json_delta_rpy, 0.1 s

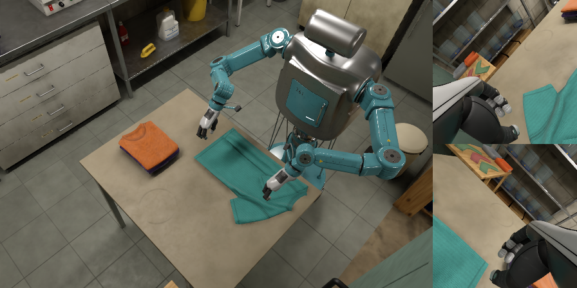R 558 -206 157, -1 0 -100, 100 2 -1, 24, tips 15 27 124, 21 66 125, 4 67 125. L 575 179 166, -1 0 -100, -99 14 1, 25, tips 16 -29 123, 21 -66 125, 4 -71 125. Base. Camera 1191 452 1381, -42 -40 -82, -72 70 2

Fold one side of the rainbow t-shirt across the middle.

{"right": {"position": {"x": 6.6, "y": -0.1, "z": -8.3}, "grip": 0.28}, "left": {"position": {"x": 11.9, "y": -6.7, "z": -7.4}, "rotation": {"roll": -0.2, "pitch": 0.1, "yaw": 0.8}, "grip": 0.35, "thumb": {"thumb_x": 0.1, "thumb_y": 1.1, "thumb_z": 0.4}}}
